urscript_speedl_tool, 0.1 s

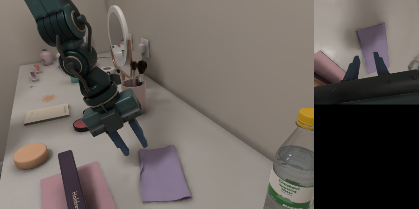R -66 307 420, 37 93 5, 92 -37 12, 35. Camera 374, -2 44 90, 100 5 0

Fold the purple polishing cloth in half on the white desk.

speedl(in_tool([0.050, 0.047, -0.175, 0.44, -0.04, -0.02]), a=5)
rq_move(162)
